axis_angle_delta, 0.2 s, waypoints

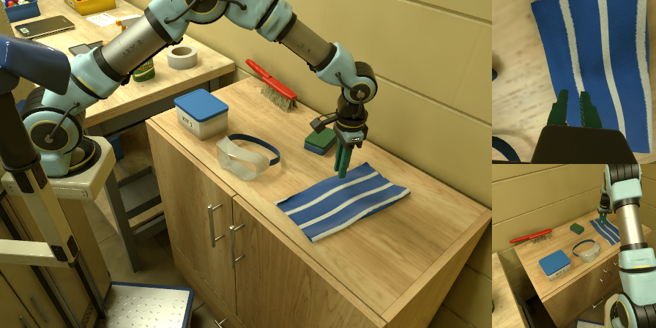R 269 -758 38, 1 0 -100, -96 -28 -1, 15. Camera -486 -596 688, 76 7 -65, 9 -100 -1

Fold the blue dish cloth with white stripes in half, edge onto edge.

position: -2.0 2.4 -0.1; rotation: 0.03 0.01 1.00 9.0
